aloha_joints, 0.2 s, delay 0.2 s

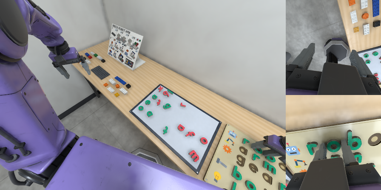R joints 156 43 -32 103 -22 -42 12, 371 -553 21, 0 0 -100, -39 -92 0, 41. L joints 165 -9 -44 109 41 -78 7, 380 460 269, 0 0 -100, 57 -82 0, 94. Torso joints 705. Base. Camera 120 22 603, 56 18 -81, 31 -95 0
[2.872, -0.152, -0.772, 1.910, 0.710, -1.366, 0.118, 1.00, 2.722, 0.756, -0.552, 1.792, -0.377, -0.740, 0.208, 0.44, 0.705, 0.000, 0.000, 0.000]

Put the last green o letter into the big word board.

[2.871, -0.150, -0.772, 1.909, 0.709, -1.366, 0.118, 1.00, 2.794, 0.621, -0.531, 1.944, -0.347, -0.729, 0.264, 0.44, 0.705, 0.000, 0.000, 0.000]
